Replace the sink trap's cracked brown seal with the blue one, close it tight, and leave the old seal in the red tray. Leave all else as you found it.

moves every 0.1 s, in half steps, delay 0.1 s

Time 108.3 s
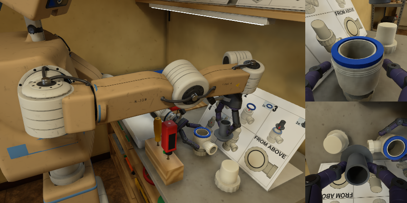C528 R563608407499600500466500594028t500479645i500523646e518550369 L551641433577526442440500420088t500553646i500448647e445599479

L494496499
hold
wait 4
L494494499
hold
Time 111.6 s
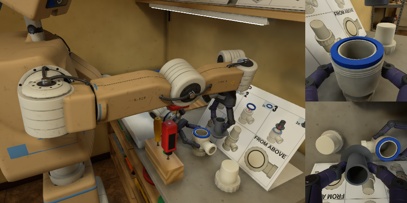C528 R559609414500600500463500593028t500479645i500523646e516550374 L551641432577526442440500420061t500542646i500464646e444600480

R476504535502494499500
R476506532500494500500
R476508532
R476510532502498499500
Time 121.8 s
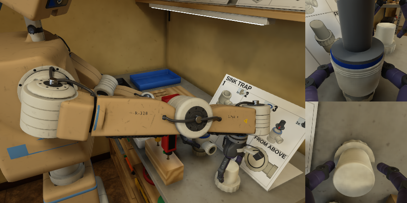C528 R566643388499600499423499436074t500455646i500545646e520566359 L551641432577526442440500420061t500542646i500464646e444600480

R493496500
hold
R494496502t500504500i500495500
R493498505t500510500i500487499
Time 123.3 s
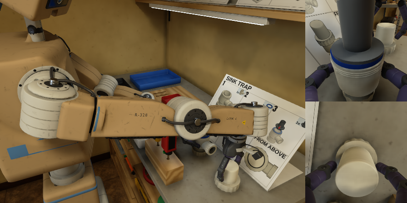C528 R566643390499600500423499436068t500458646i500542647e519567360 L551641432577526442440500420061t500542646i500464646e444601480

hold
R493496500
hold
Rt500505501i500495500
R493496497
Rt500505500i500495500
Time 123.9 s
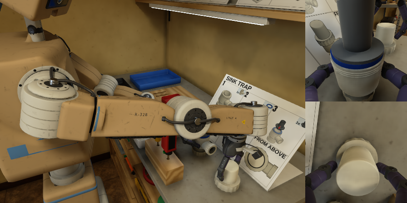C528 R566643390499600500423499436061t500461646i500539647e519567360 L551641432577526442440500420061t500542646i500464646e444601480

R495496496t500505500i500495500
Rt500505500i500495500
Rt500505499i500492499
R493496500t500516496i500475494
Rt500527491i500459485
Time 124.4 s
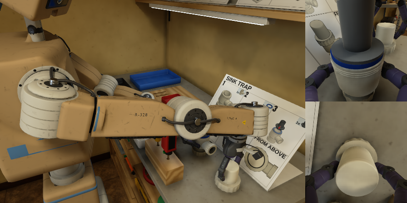C528 R566643390499600500423499436056t500464646i500537647e519567360 L551641432577526442440500420061t500542646i500464646e444600480

Rt500531489i500455481
Rt500532489i500454481
hold
hold
R493484500
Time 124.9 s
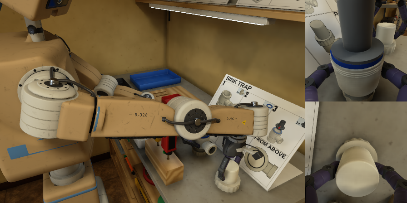C528 R566643390499600500423499436053t500466646i500536646e519567360 L551641432577526442440500420061t500542646i500464646e444601480

R492472499
R493456497
R493446497
R493438500500498500500
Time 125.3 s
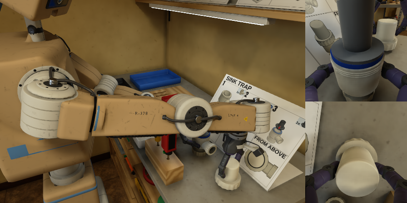C528 R566637389500600500423500436053t500466646i500536646e520562360 L551641432577526442440500420061t500542646i500464646e444601480

R492440503500494500500
R491440509500492500500
R490440514498490501500e501454512
R488442518498486501500e500464510
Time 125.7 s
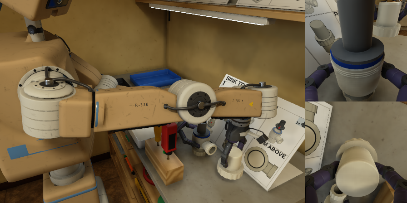C528 R567625391500600500425500434053t500466646i500536646e521553361 L551641432577526442440500420061t500542646i500464646e444600480

R489444523500488500500e500468510
R489452525500490500500e497474512
R488454528500490500500e494480516
R486454535500488500500e496488515
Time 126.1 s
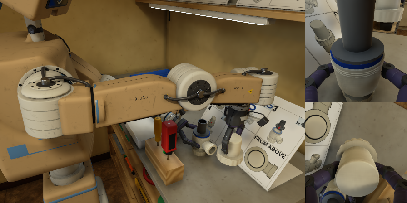C528 R565615396500600500432500427053t500466646i500536646e520547364 L551641432577526442440500420061t500542646i500464646e444600480

R482454540500486500500e494492519
R480458544500488500500e490500524
R480460544500488500500e491500526
R479466547500488500500
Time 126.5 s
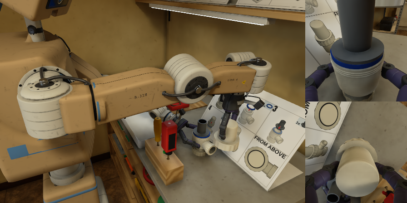C528 R563606404500600500439500421053t500466646i500536646e518545368 L551641432577526442439500420061t500542646i500464646e444600480

R476476549499488498500
R474484550499488498500
R472490550500488500500
R468496552502488499500e483520534
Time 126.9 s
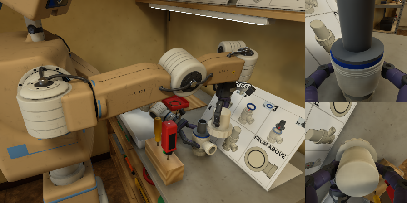C528 R559602415500600499447499415053t500466646i500536646e515544375 L551641432577526442440500420061t500542646i500464646e444600480

R463500556502488499500e482520537
R460500558500488500500
R461498552500486500500
R470496541502486499500
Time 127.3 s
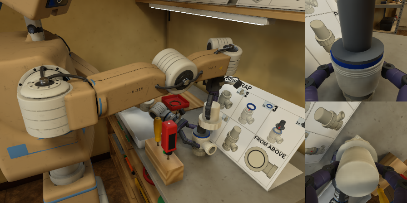C528 R552602427499600499455499411053t500466646i500536646e511546382 L551641432577526442439500420061t500542646i500464646e445600480

R480498527502488499500
R487506512
R492512503
R495520496
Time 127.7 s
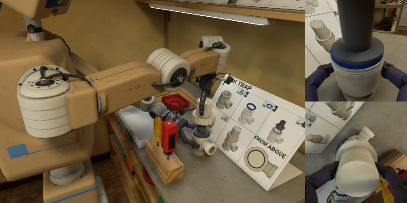C528 R549603433500600499461499408053t500466646i500536646e509547385 L551641432577526442440500420061t500542646i500464646e445600480

R495528496
R494530495
R494530495
R495524496
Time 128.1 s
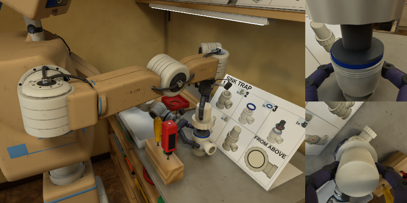C528 R549610432500600499461499408053t500466646i500536646e509552385 L551641432577526442440500420061t500542646i500464646e445600480

R495520496
R495514496
R495510496
hold
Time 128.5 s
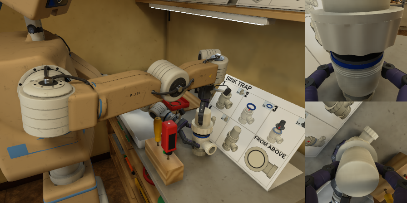C528 R549614433500600499461499408053t500466646i500536646e509555385 L551641432577526442440500420061t500542646i500464646e445600480

hold
R493496497
hold
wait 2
R494496495
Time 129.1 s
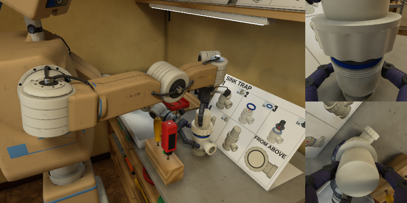C528 R549615433500600500461500408053t500466646i500536646e509555385 L551641432577526442440500420061t500542646i500464646e445600480

R494496492
hold
hold
hold
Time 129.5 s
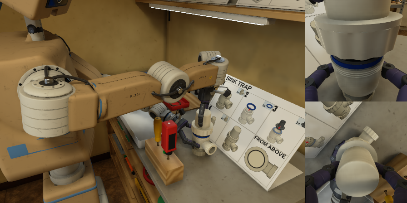C528 R549615432500600500461500408053t500466646i500536646e509555385 L551641432577526442440500420061t500542646i500464646e445600480

R493502497
R495506496
R495508496
R493506497
R493506497
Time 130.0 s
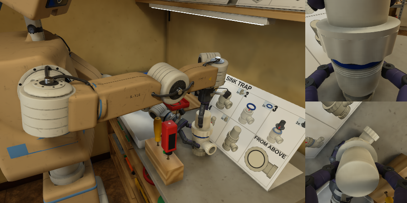C528 R549617432500600499461499408053t500466646i500536646e509556385 L551641432577526442440500420061t500542646i500464646e445600480

R493504497
hold
R493498497
hold
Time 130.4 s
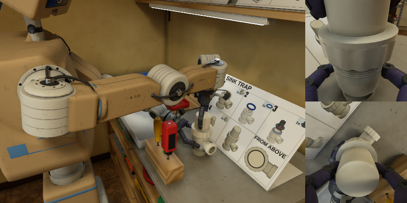C528 R549618432500600500461499408053t500466646i500536646e509557385 L551641432577526442440500420061t500542646i500464646e445600480

hold
R496498498
hold
R495502496
R495504496
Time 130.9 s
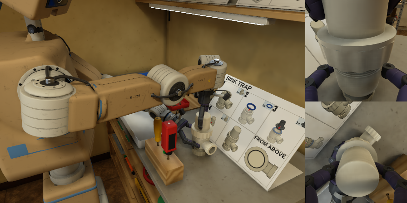C528 R549619433500600500461499408053t500466646i500536646e509557385 L551641432577526442440500420061t500542646i500464646e445600480

R495504496
R495502496
R494500495
R494500495
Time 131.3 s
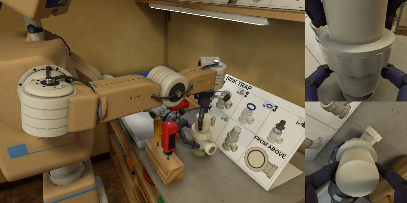C528 R550620432500600499461499408053t500466646i500535646e509558385 L551641432577526442439500420061t500542646i500464646e445600480

R495500496
hold
hold
R495500496500510500500
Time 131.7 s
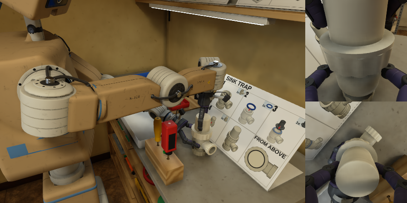C528 R550620432500600499461500408053t500466645i500536646e509558385 L551641432577526442440500420061t500542646i500464646e445600479

R495500496500520500500
R495500496500534500500
R495500496499544498500
R495500496499556498500e496518501
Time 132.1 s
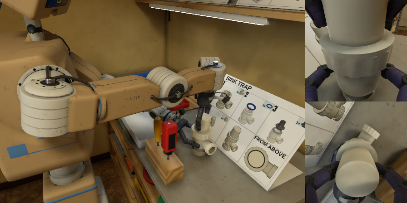C528 R550620433500600499442499419053t500466645i500536646e508559385 L551641432577526442439500420061t500542646i500464646e445600479

R495500496500568500500
R497500495502578499500e500506497
R497500495502582499500
R497500495500586500500
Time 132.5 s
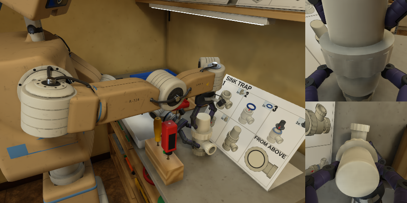C528 R550620433500600500408500460053t500467645i500536646e508561385 L551641432577526442439500420061t500542646i500464646e445600480

R497500495500584500500e500502500
R497500495499584498500e502496499
R497502495499584498500e502494496
R497500495500584497500
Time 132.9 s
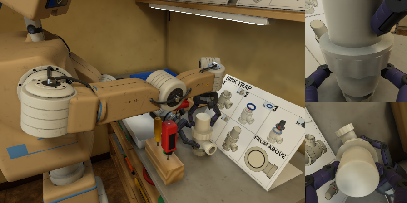C528 R550620432500600499402500520053t500467645i500536646e508561385 L551641432577526442439500420061t500542646i500464646e445600480

R497500495500584497500e500504497
R495500493500580500500
R495500493500566500500e500504500
R494500495499554498500e500498497
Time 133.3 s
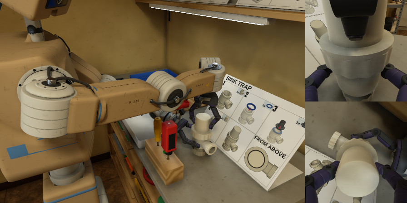C528 R550620432499600500427500568053t500467645i500536646e508562385 L551641432577526442439500420061t500542646i500463646e445600480

R494500495499538498500e503490498
R495500493500520500500e504488499
hold
R495500496499502498500
